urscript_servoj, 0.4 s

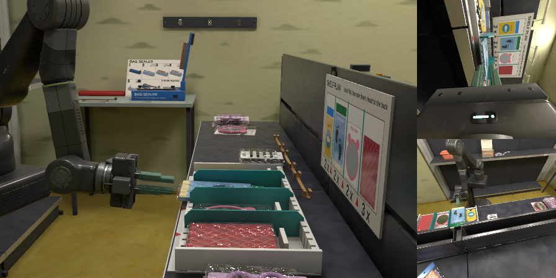R joints 101 61 107 -34 -75 96, 13 -602 30, 37 -92 -9, 4 -9 100, 14. Torso joints 479. Base. Camera -819 -1061 342, 89 39 -22, 40 -92 0
servoj([1.7569, 1.0625, 1.8746, -0.5913, -1.3071, 1.6788])
rq_move(222)
set_torso([0.479])
set_base([0.000, 0.000, 0.0000])

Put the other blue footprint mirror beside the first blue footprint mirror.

servoj([1.7596, 1.0309, 1.8801, -0.6033, -1.2535, 1.7010])
